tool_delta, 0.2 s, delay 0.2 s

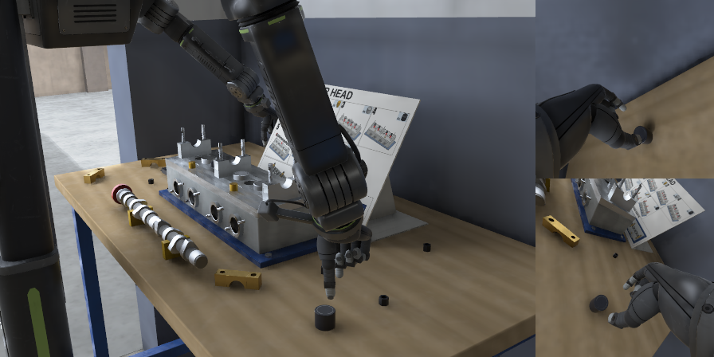R 82 367 688, 0 100 -1, 32 1 95, 31, tips 12 9 104, 12 69 106, 5 37 62, -8 33 55, -18 32 49. L 2 370 1549, -1 100 0, -69 0 -72, 31, tips 13 -9 105, 13 -69 106, 5 -36 62, -8 -34 55, -18 -33 50. Base. Camera 442, -1 30 95, 100 3 0

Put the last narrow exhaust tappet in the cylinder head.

R505498498500499500499t500500500m500500500l500500500 L497504498500500500499t500500500i500500500m500500500r500500500l500500500 B498501500
